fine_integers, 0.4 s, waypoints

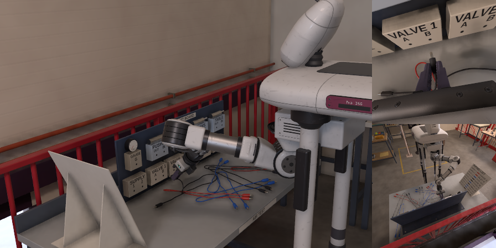R 816 -115 69, 64 1 -77, 1 -100 0, 12. Base. Camera -312 1185 824, 60 -74 -29, -78 -62 -4
81558,-11470,6933,-29448,-161,-10698,1206,0,0,0

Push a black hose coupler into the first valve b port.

83048,-11577,6472,-29483,-56,-10763,26,-1,-12,0
